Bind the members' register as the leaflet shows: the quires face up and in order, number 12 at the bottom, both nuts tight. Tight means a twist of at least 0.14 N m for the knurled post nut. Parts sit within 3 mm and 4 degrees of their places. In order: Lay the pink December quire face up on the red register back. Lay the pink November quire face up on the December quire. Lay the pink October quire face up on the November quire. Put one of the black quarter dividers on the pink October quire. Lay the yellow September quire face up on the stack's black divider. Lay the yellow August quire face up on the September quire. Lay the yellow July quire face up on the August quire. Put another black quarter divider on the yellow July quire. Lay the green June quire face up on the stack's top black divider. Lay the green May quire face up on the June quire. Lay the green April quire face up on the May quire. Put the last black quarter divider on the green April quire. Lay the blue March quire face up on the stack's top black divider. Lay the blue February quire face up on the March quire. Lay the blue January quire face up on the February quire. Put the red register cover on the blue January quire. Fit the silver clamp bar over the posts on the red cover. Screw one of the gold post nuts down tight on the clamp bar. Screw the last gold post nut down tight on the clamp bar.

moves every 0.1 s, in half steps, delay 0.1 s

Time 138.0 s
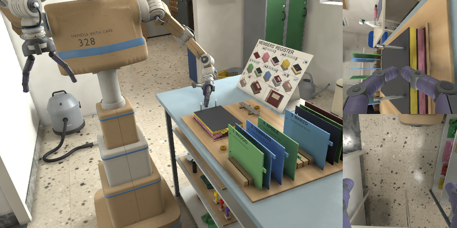C527 R398574463500600500594500533126t500426646i500574647e363503505 L533655569482535408483591537003t500510644i500490646e512587658

L496428502496494477500
L503430491496490463500t500502501
L511438483498484452500i500499500
L519452477501482446500
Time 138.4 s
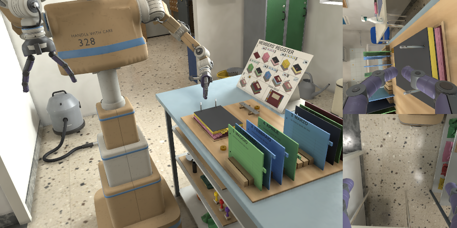C527 R398574463500600500594500533126t500426646i500574647e363503505 L533643569492536407496593537005t500511645i500489646e506581667

L523466475504482446500
L530478471508484447500
L536488468512486446500
L544498465517488447500
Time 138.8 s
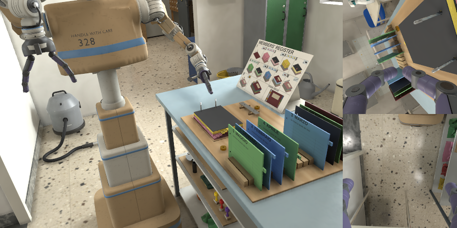C527 R398574463500600500594500533126t500426646i500574647e363503505 L539636564518537409527587541006t500512646i500489646e497583669

L550508464522492450500
L558516467530498451500
L563526471532506454500
L569532477535514459500
